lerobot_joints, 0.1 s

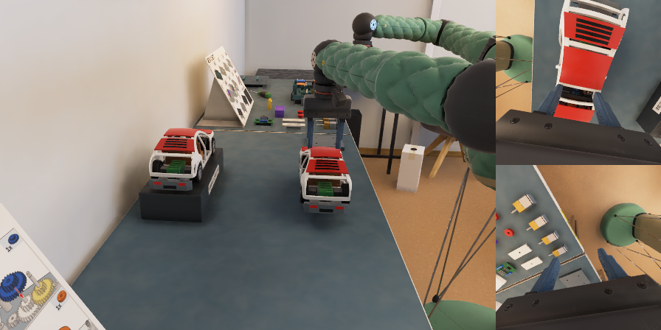R joints 107 79 -96 134 -76 88 -33, 525 -349 1028, 0 14 -99, -100 3 0, 71. L joints 109 70 -104 134 97 -89 165, 548 313 991, 0 1 -100, 98 22 0, 58. Torso joints 601. Camera 418 1312 1336, 29 -88 -38, -95 -32 1
{"right_j1.pos": 107.0, "right_j2.pos": 78.9, "right_j3.pos": -96.5, "right_j4.pos": 134.1, "right_j5.pos": -76.2, "right_j6.pos": 88.2, "right_j7.pos": -32.7, "right_grip.pos": 64, "left_j1.pos": 108.7, "left_j2.pos": 70.0, "left_j3.pos": -104.0, "left_j4.pos": 133.5, "left_j5.pos": 96.8, "left_j6.pos": -88.7, "left_j7.pos": 165.4, "left_grip.pos": 53, "t1.pos": 601.1}

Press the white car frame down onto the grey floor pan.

{"right_j1.pos": 107.1, "right_j2.pos": 79.0, "right_j3.pos": -96.4, "right_j4.pos": 134.2, "right_j5.pos": -76.2, "right_j6.pos": 88.3, "right_j7.pos": -32.7, "right_grip.pos": 64, "left_j1.pos": 108.9, "left_j2.pos": 70.3, "left_j3.pos": -103.6, "left_j4.pos": 133.6, "left_j5.pos": 97.2, "left_j6.pos": -88.6, "left_j7.pos": 165.2, "left_grip.pos": 53, "t1.pos": 601.1}
